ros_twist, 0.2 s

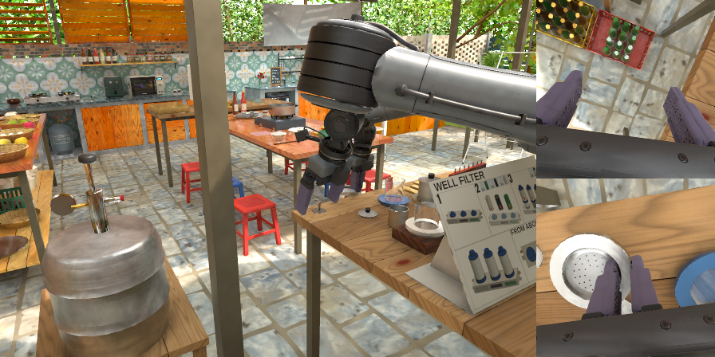R 673 -430 875, 12 -5 -99, -38 -92 0, 16. L 526 118 1028, 33 -8 -94, -25 -97 0, 94. Base. Camera 127 820 1354, 58 -75 -32, -80 -60 -3

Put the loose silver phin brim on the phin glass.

right_twist: {linear: {x: -0.025, y: -0.030, z: 0.030}, angular: {x: 0.00, y: 0.00, z: -0.04}}
right_gripper: {position: 0.010}
left_twist: {linear: {x: 0.000, y: 0.000, z: 0.000}, angular: {x: 0.00, y: 0.00, z: 0.00}}
left_gripper: {position: 0.094}
cmd_vel: {linear: {x: 0.000, y: 0.000}, angular: {z: 0.00}}
